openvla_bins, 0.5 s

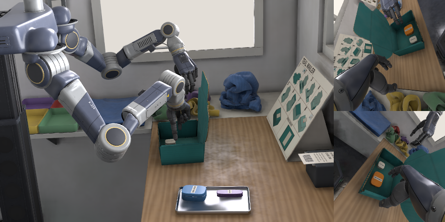R 33 72 1825, 11 95 30, 9 -31 95, 85, tips 15 -3 124, 24 97 126, 6 97 125, -10 40 66, -22 39 59. L 73 -97 2105, 11 85 52, -44 -42 79, 51, tips 15 -13 124, 24 -80 125, 6 -80 125, -10 -40 67, -22 -39 59. Base. Camera 810, -6 -94 -34

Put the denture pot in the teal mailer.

144 151 57 112 197 129 231 128 128 128 128 128 128 128 128 128 128 128 128 128 128 128 128 128 127 128 128 128 137 128 128 128 128 128 128 128 128 128 128 128 128 128 128 128 128 128 128
